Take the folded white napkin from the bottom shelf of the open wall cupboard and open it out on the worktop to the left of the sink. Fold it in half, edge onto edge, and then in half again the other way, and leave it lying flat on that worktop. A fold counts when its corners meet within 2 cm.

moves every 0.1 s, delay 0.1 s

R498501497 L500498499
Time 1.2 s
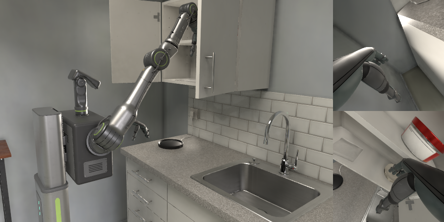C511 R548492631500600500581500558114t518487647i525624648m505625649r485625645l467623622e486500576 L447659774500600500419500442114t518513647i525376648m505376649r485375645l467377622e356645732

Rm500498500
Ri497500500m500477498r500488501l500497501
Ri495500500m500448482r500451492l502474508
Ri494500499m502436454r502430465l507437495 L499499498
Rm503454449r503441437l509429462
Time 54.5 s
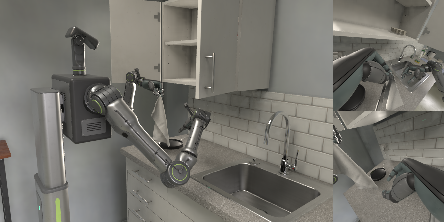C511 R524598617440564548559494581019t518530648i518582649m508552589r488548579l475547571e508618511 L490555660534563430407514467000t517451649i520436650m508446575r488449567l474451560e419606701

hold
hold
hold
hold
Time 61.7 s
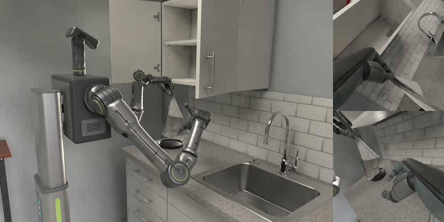C511 R524598617440564548559494581019t518530648i518582649m508552589r488548579l475547571e508618511 L509555676551582527415552506000t517452649i520437650m508446575r488449567l474451560e442605665

hold
hold
hold
hold
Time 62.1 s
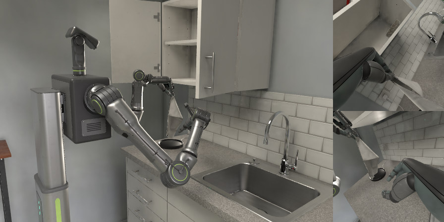C511 R524598617440564548559494581019t518530648i518582649m508552589r488548579l475547571e508618511 L509555676551582527415552506000t517452649i520437650m508446575r488449567l474451560e442605665

hold
hold
hold
hold
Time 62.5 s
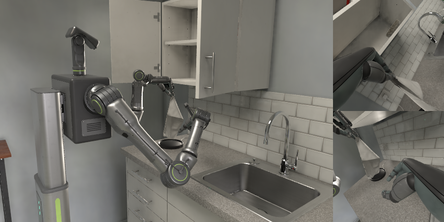C511 R524598617440564548559494581019t518530648i518582649m508552589r488548579l475547571e508618511 L509555676551582527415552506000t517452649i520437650m508446575r488449567l474451560e442605665

hold
hold
hold
hold
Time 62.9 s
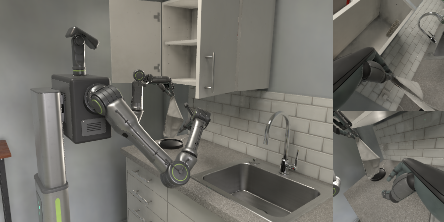C511 R524598617440564548559494581019t518530648i518582649m508552589r488548579l475547571e508618511 L509555676551582527415552506000t517452649i520437650m508446575r488449567l474451560e442605665

hold
hold
hold
hold
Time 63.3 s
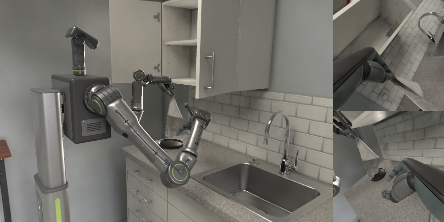C511 R524598617440564548559494581019t518530648i518582649m508552589r488548579l475547571e508618511 L509555676551582527415552506000t517452649i520437650m508446575r488449567l474451560e442605665

hold
hold
hold
hold
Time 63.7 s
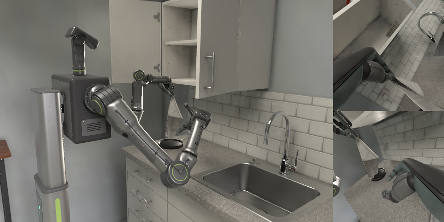C511 R524598617440564548559494581019t518530648i518582649m508552589r488548579l475547571e508618511 L509555676551582527415552506000t517452649i520437650m508446575r488449567l474451560e442605665

hold
hold
hold
R495510493498494495500t500503500i499498500 L500499495492500501500
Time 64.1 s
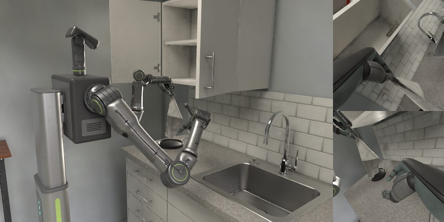C511 R524598617440564548559494581019t518530648i518582649m508552589r488548579l475547571e508618511 L509555676551582527415552506000t517452649i520437650m508446575r488449567l474451560e442605665

R492521486495489490500t500505500i499496500 L502498490485500501500
R489531481493484486500t500505500i500496500 L504498486479500502500
R487533480493482485500t500501500i500499500 L505498484477500502500
R485534482493481484500t501505499i501495499m500500499r500500499l500500499 L505498483476500502500
